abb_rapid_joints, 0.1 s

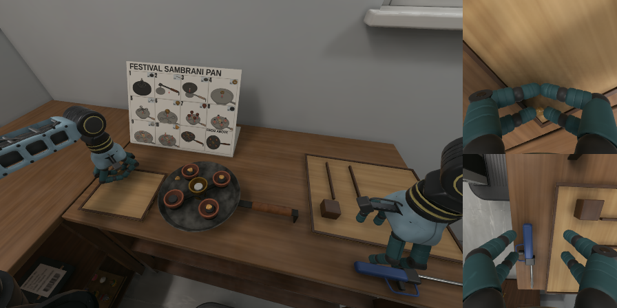R joints 65 74 -53 137 94 -103 59, 334 -247 105, 0 0 -100, 100 4 0, 66, tips 19 -41 132, 19 41 131, -19 41 131, -19 -41 131. L joints 68 84 -75 99 87 -84 -18, 427 452 8, 0 0 -100, -84 55 0, 0, tips 19 7 108, 19 -7 109, -19 -12 109, -19 13 109. Torso joints 550. Base. Head 12 45. Camera 132 18 493, 69 15 -71, 21 -98 0
T_ROB_R: MoveAbsJ [64.9,73.9,-53.0,137.2,94.5,-103.4,59.1], vmax, fine, tool0;
T_ROB_R: g_MoveTo 65.5;
T_ROB_R: Set_thumb [18.6,-40.6,131.5];
T_ROB_R: Set_index [18.6,41.1,130.7];
T_ROB_R: Set_middle [-18.6,41.1,131.2];
T_ROB_R: Set_ring [-18.6,-41.5,131.1];
T_ROB_L: MoveAbsJ [68.0,83.6,-74.7,99.2,86.7,-83.7,-17.8], vmax, fine, tool0;
T_ROB_L: g_MoveTo 0.0;
T_ROB_L: Set_thumb [18.6,7.0,108.3];
T_ROB_L: Set_index [18.6,-6.7,108.7];
T_ROB_L: Set_middle [-18.6,-12.2,109.1];
T_ROB_L: Set_ring [-18.6,12.7,109.4];
Set_torso [549.9];
Set_base [0.0,0.0,0.0];
Set_head [12.0,44.9];

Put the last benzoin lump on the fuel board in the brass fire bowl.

T_ROB_R: g_MoveTo 65.8;
T_ROB_R: Set_thumb [18.6,-40.8,131.5];
T_ROB_R: Set_index [18.6,41.3,130.7];
T_ROB_R: Set_middle [-18.6,41.9,131.1];
T_ROB_R: Set_ring [-18.6,-42.1,131.0];
T_ROB_L: MoveAbsJ [67.9,83.7,-74.5,101.1,86.6,-83.9,-16.0], vmax, fine, tool0;
T_ROB_L: Set_thumb [18.6,6.3,107.9];
T_ROB_L: Set_index [18.6,-5.6,108.2];
T_ROB_L: Set_middle [-18.6,-9.8,107.7];
T_ROB_L: Set_ring [-18.6,10.6,108.2];
Set_base [0.0,0.1,0.0];
